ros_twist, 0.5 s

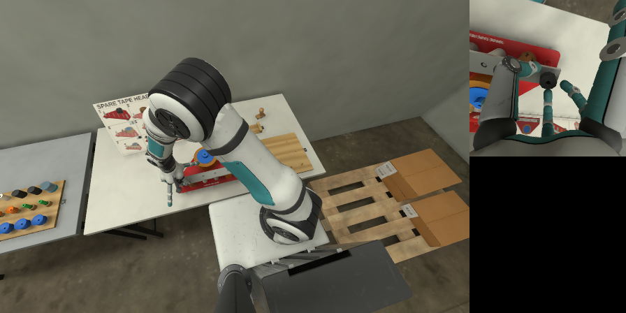R 372 346 984, 0 0 -100, 66 75 0, 48, tips 0 -32 146, 112 -36 129, 19 26 147, -18 26 147, -113 -37 129. Base. Head -15 61. Camera 5 173 1777, 47 -13 -87, -26 -97 0

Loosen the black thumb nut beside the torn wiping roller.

twist: {linear: {x: 0.000, y: 0.000, z: 0.000}, angular: {x: -0.01, y: 0.00, z: -1.97}}
gripper: {position: 0.048}
thumb: {thumb_x: 0.000, thumb_y: 0.000, thumb_z: 0.000}
index: {index_x: 0.000, index_y: 0.000, index_z: 0.000}
middle: {middle_x: 0.000, middle_y: 0.000, middle_z: 0.000}
ring: {ring_x: 0.000, ring_y: 0.000, ring_z: 0.000}
little: {little_x: 0.000, little_y: 0.000, little_z: 0.000}
cmd_vel: {linear: {x: 0.000, y: 0.000}, angular: {z: 0.000}}
head: {pan: 0.00, tilt: 0.00}
